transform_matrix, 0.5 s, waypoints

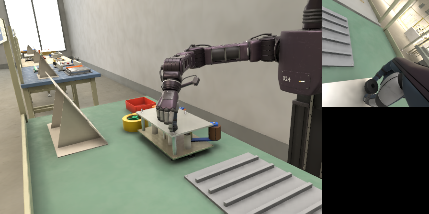R 592 -79 126, 0 0 -100, 70 71 0, 18, tips 13 18 105, 13 60 105, 6 37 62, -8 34 56, -18 33 50. Base. Camera 968 615 445, -42 -86 -30, -89 46 -7
matrix: -0.713 0.701 0.001 0.592 0.701 0.713 0.000 -0.079 -0.001 0.001 -1.000 0.126; gripper: 0.018; thumb: 0.013 0.018 0.105; index: 0.013 0.060 0.105; middle: 0.006 0.037 0.062; ring: -0.008 0.034 0.056; little: -0.018 0.033 0.050
base: 0.000 0.000 0.000

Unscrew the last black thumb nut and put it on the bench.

matrix: -0.713 0.701 0.001 0.592 0.701 0.713 0.001 -0.079 0.000 0.001 -1.000 0.126; gripper: 0.000; thumb: 0.013 0.025 0.104; index: 0.013 0.053 0.104; ring: -0.008 0.034 0.055
